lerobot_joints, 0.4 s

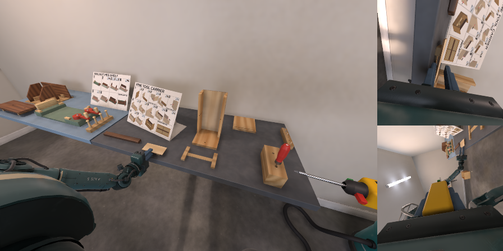R joints 52 86 -65 102 -2 73 -12, 377 -265 301, 1 100 0, 0 0 -100, 42. L joints 25 69 -75 93 -65 -45 53, 504 427 22, 98 6 -17, 17 1 98, 20. Torso joints 430. Base. Head 23 34. Camera 111 34 555, 76 32 -57, 39 -92 0
{"right_j1.pos": 52.2, "right_j2.pos": 85.6, "right_j3.pos": -65.0, "right_j4.pos": 102.1, "right_j5.pos": -2.1, "right_j6.pos": 73.5, "right_j7.pos": -12.1, "right_grip.pos": 38, "left_j1.pos": 25.5, "left_j2.pos": 69.0, "left_j3.pos": -74.6, "left_j4.pos": 92.7, "left_j5.pos": -65.1, "left_j6.pos": -45.5, "left_j7.pos": 53.2, "left_grip.pos": 19, "t1.pos": 429.5, "forward.pos": 0.0, "left.pos": 0.0, "turn_left.pos": 0.0, "pan.pos": 22.9, "tilt.pos": 34.5}

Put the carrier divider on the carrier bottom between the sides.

{"right_j1.pos": 52.2, "right_j2.pos": 85.6, "right_j3.pos": -65.0, "right_j4.pos": 102.2, "right_j5.pos": -2.0, "right_j6.pos": 73.5, "right_j7.pos": -12.2, "right_grip.pos": 29, "left_j1.pos": 26.0, "left_j2.pos": 68.5, "left_j3.pos": -74.3, "left_j4.pos": 92.0, "left_j5.pos": -64.9, "left_j6.pos": -44.7, "left_j7.pos": 53.0, "left_grip.pos": 19, "t1.pos": 429.7, "forward.pos": 0.0, "left.pos": -0.1, "turn_left.pos": 0.0, "pan.pos": 22.9, "tilt.pos": 34.5}
